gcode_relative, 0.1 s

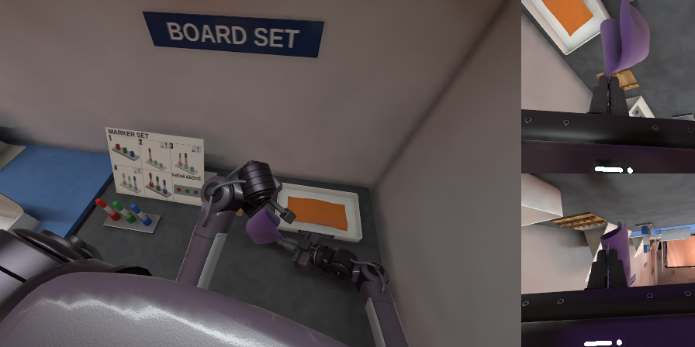R 414 66 920, 16 90 -41, -98 18 0, 3. L 428 144 1104, 33 7 -94, -85 45 -27, 2. Base. Camera 125 28 1650, 58 23 -78, 37 -93 0

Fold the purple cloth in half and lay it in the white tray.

T1 G91 G1 X0.0 Y0.0 Z0.0 A0.0 B0.0 C0.0 S0.0
T2 G91 G1 X0.0 Y0.0 Z0.0 A0.0 B0.0 C0.0 S0.0
